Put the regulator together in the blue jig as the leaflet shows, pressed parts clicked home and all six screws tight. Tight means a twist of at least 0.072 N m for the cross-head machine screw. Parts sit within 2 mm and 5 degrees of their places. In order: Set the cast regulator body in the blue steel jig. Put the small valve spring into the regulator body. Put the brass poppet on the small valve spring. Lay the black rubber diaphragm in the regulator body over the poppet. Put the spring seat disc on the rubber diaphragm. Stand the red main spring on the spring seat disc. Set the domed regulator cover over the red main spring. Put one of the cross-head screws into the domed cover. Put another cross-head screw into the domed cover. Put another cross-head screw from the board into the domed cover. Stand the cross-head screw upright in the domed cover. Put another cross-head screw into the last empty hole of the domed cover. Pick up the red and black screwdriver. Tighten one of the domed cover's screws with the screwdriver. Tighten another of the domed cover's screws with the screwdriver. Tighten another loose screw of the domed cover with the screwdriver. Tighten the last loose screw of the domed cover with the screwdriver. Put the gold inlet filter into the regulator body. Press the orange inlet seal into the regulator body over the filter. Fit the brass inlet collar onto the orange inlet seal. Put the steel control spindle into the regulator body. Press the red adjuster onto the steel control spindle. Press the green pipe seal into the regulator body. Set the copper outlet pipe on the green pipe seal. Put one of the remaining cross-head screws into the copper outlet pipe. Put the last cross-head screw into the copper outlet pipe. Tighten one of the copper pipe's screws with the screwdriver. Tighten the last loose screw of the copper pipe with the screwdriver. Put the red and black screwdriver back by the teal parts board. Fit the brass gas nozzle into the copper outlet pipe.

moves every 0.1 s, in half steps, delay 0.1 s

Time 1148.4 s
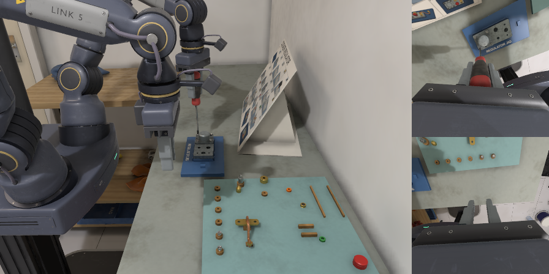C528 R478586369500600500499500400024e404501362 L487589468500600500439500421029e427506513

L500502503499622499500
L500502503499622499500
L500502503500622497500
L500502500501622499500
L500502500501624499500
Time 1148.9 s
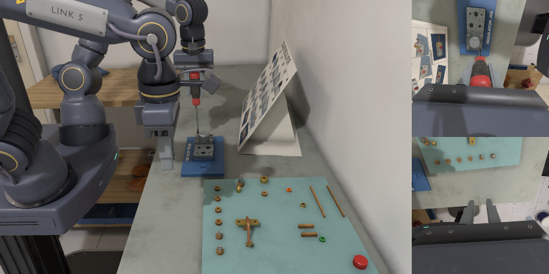C528 R478586369500600500499500400024e404501362 L487589468500600500401500515029e430509517

L501502501500624500500
L501502501500622500500e518520524
L500502500500622500500
L500502500499624499500
L500502500499624499500
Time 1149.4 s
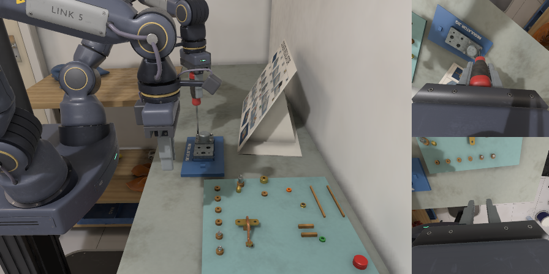C528 R478586369500600500499500400024e404501362 L488589468500600500476500597029e435514522

L499502499499616499500
L499496499500576500500
L499492501500524500500
L499490501499460499500
L497494503499410499500
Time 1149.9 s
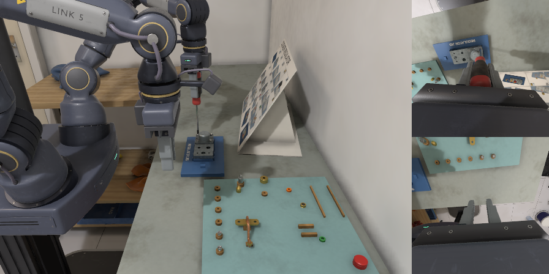C528 R478586369500600500499500400024e404501362 L488588468500600500526500597029e436516525

L496496501500384500500
L497498503500382500500
L499498501500380500500
L496498501500380500500
L496498501500380500500
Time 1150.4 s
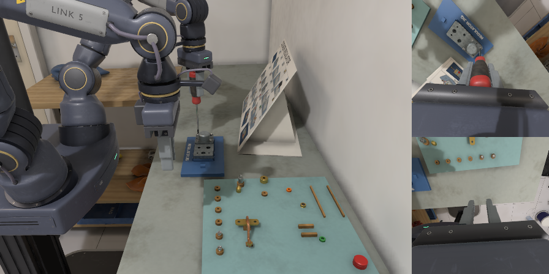C528 R478586369500600500499500400024e404501362 L488588468500600500425500566029e431510519

L496498501500378500500
L497498500501380501500e496492487
L497498500500380500500
L497500500500378500500
L496498499500380500500
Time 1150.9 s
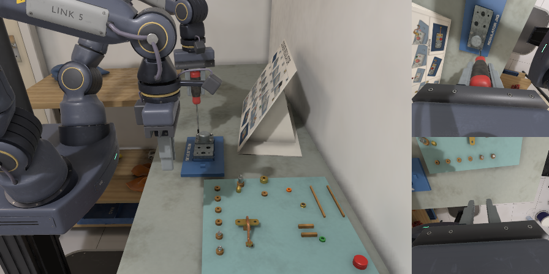C528 R478586369500600500499500400024e404501362 L487588468500600500406500465029e429507516

L496498499500378500500
L496498499500380500500
L496498499500380500500
L499498499500380500500
L499498499500380500500
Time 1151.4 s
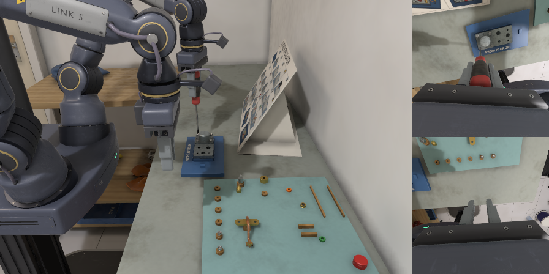C528 R478586369500600500499500400024e404501362 L487588468500600500475500403029e427505512

L499498499500380500500
L499498499500378500500
L500498500500378500500
L500498500500378500500
L500500500501386499500
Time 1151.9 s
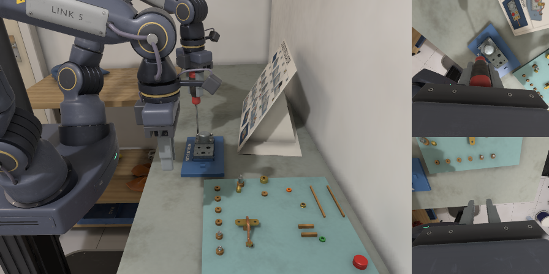C528 R478586369500600500499500400024e404501362 L487588467499600500580501440029e425503507

L499504501500426497500e501500496
L499510501499470499500
hold
hold
L497502500
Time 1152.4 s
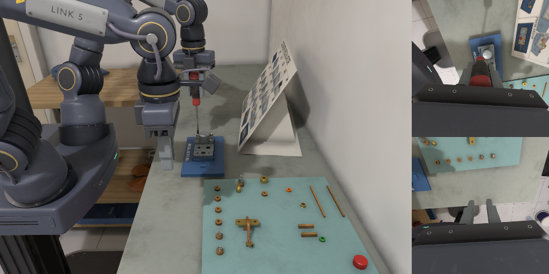C528 R478586369500600500499500400024e404501362 L487589467500600500595500470029e425503506

hold
L497502500501510499500
L497502500500550500500
L497502500500592500500
L497502503500616500500
L497502503500624500500
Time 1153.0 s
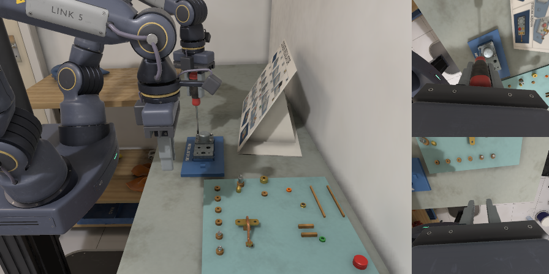C528 R478586369500600500499500400024e404501362 L487589467500600500582500442029e425504507

L497502503500624500500
L497502503500626500500
L497502503500622500500
L497502503500622500500
L499502504500624500500
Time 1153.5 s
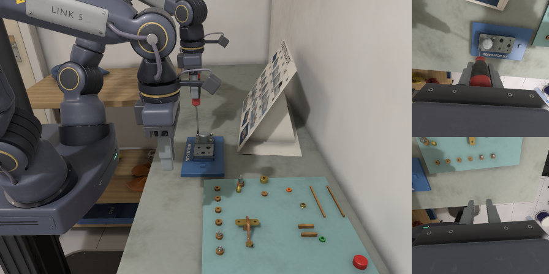C528 R478586369500600500499500400024e404501362 L487589467500600500477500403029e427506512

L499502504500624500500
L500502503500626500500
L500502503501622499500
L500502503500622500500e514516523
L500502503499624499500
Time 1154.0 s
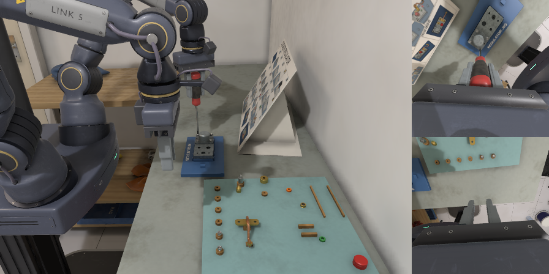C528 R478586369500600500499500400024e404501362 L487589468500600500404500472029e430508516

L500502503499626499500
L500502500501624499500
L500502500501622499500
L501502501500622500500
L501502501500624500500
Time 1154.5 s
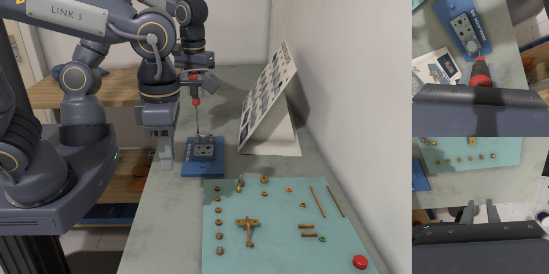C528 R478586369500600500499500400024e404501362 L487589468500600500430500572029e433512521

L500502500500622500500
L499502499499626499500e520524523
L499502499499618499500
L500496500499576499500
L499492501500526500500
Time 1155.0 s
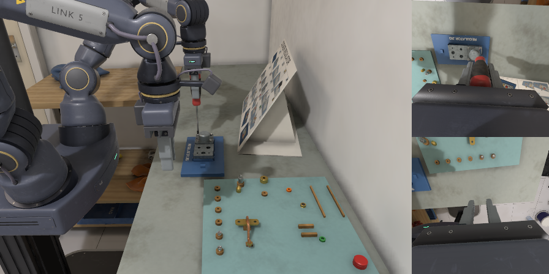C528 R478586369500600500499500400024e404502362 L488589468500600500517500599029e436516525

L499490501500460500500
L497494500500410497500
L497496503500382497500
L496498501500378500500
L497498503500380500500
